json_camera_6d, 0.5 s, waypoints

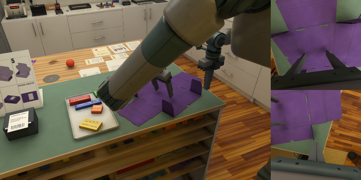R 372 -17 1096, 3 83 55, 89 -27 37, 0. L 153 7 1132, 29 63 72, -69 -38 61, 88. Base. Camera 662, -3 -84 -55
{"right": {"position": [0.372, -0.017, 1.096], "rotation": [-0.459, -0.479, 0.748, 0.888, -0.274, 0.369], "gripper": 0.000}, "left": {"position": [0.153, 0.007, 1.132], "rotation": [-0.660, 0.675, -0.328, -0.693, -0.381, 0.612], "gripper": 0.088}, "base": [0.000, 0.000, 0.000]}

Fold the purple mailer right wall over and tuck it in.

{"right": {"position": [0.361, -0.021, 1.097], "rotation": [-0.451, -0.480, 0.753, 0.892, -0.270, 0.363], "gripper": 0.005}, "left": {"position": [0.156, 0.028, 1.146], "rotation": [-0.647, 0.686, -0.333, -0.704, -0.370, 0.606], "gripper": 0.088}, "base": [0.000, 0.000, 0.000]}
